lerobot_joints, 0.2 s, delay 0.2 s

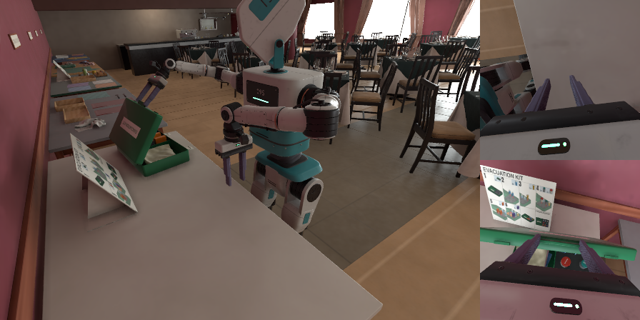R joints 94 104 -80 86 107 -59 -25, 462 -639 1125, 75 6 -66, 8 -100 0, 100. L joints 101 39 -100 119 -84 83 -12, 378 133 977, 0 0 -100, 100 -1 0, 50. Torso joints 400. Base. Camera 820 818 1500, -49 -73 -48, -82 58 -3
{"right_j1.pos": 93.6, "right_j2.pos": 103.5, "right_j3.pos": -79.5, "right_j4.pos": 86.5, "right_j5.pos": 107.3, "right_j6.pos": -58.7, "right_j7.pos": -24.8, "right_grip.pos": 78, "left_j1.pos": 100.7, "left_j2.pos": 39.4, "left_j3.pos": -99.8, "left_j4.pos": 119.0, "left_j5.pos": -84.2, "left_j6.pos": 83.3, "left_j7.pos": -12.3, "left_grip.pos": 39, "t1.pos": 400.1, "forward.pos": 0.0, "left.pos": 0.0, "turn_left.pos": 0.0}

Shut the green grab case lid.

{"right_j1.pos": 93.6, "right_j2.pos": 108.0, "right_j3.pos": -82.0, "right_j4.pos": 89.3, "right_j5.pos": 110.5, "right_j6.pos": -56.3, "right_j7.pos": -27.3, "right_grip.pos": 74, "left_j1.pos": 100.7, "left_j2.pos": 39.5, "left_j3.pos": -99.8, "left_j4.pos": 119.2, "left_j5.pos": -84.3, "left_j6.pos": 83.3, "left_j7.pos": -12.2, "left_grip.pos": 39, "t1.pos": 400.2, "forward.pos": 0.0, "left.pos": 0.0, "turn_left.pos": 0.0}
